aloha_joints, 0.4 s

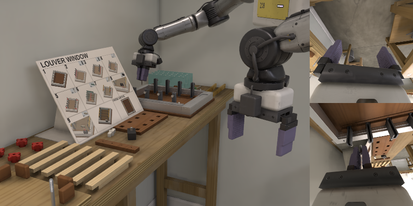R joints 10 71 -30 95 84 -60 -48, 431 -482 130, 19 29 -94, -83 55 1, 8. L joints 36 92 -70 136 65 -66 86, 267 403 198, 0 0 -100, -58 82 0, 94. Torso joints 587. Base. Camera 527 1003 453, -10 -95 -28, -99 10 0
[0.622, 1.601, -1.222, 2.377, 1.130, -1.150, 1.492, 1.00, 0.180, 1.231, -0.517, 1.655, 1.467, -1.047, -0.832, 0.09, 0.587, 0.000, 0.000, 0.000]

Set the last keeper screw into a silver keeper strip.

[0.622, 1.600, -1.222, 2.377, 1.130, -1.151, 1.492, 1.00, 0.365, 1.089, -0.549, 1.451, 1.419, -1.173, -0.926, 0.08, 0.587, 0.000, 0.000, 0.000]
